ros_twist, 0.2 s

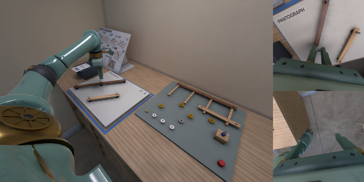R 381 -469 1098, 0 0 -100, 0 -100 0, 110. L 441 624 943, 0 -1 -100, -56 -83 1, 18. Base. Camera 159 59 1311, 56 53 -63, 69 -73 0

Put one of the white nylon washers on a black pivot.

right_twist: {linear: {x: 0.000, y: 0.000, z: 0.000}, angular: {x: 0.00, y: 0.00, z: 0.00}}
right_gripper: {position: 0.110}
left_twist: {linear: {x: -0.004, y: 0.041, z: -0.008}, angular: {x: 0.00, y: 0.00, z: 0.00}}
left_gripper: {position: 0.000}
cmd_vel: {linear: {x: 0.000, y: 0.000}, angular: {z: 0.00}}
